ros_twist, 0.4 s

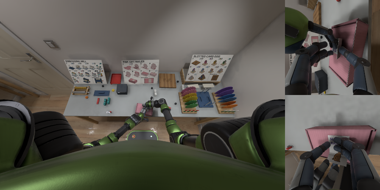R 417 -32 77, 9 36 -93, -15 -92 -37, 7, tips 0 -14 146, 12 11 146, -12 9 145. L 373 -30 101, 74 -44 -51, -52 11 -85, 29, tips 0 25 146, 12 -21 147, -12 -21 146. Base. Head 0 64. Camera 93 0 1048, 43 0 -90, 0 -100 0

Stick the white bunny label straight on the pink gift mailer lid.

right_twist: {linear: {x: 0.000, y: 0.001, z: -0.002}, angular: {x: 0.00, y: 0.00, z: 0.00}}
right_gripper: {position: 0.014}
right_thumb: {thumb_x: 0.000, thumb_y: 0.000, thumb_z: 0.000}
right_index: {index_x: 0.000, index_y: 0.004, index_z: 0.001}
right_middle: {middle_x: 0.000, middle_y: 0.009, middle_z: 0.003}
left_twist: {linear: {x: 0.000, y: 0.000, z: 0.000}, angular: {x: 0.00, y: 0.00, z: 0.00}}
left_gripper: {position: 0.027}
left_thumb: {thumb_x: 0.000, thumb_y: 0.000, thumb_z: 0.000}
left_index: {index_x: 0.000, index_y: 0.000, index_z: 0.000}
left_middle: {middle_x: 0.000, middle_y: 0.000, middle_z: 0.000}
cmd_vel: {linear: {x: 0.000, y: 0.000}, angular: {z: 0.000}}
head: {pan: 0.00, tilt: 0.00}
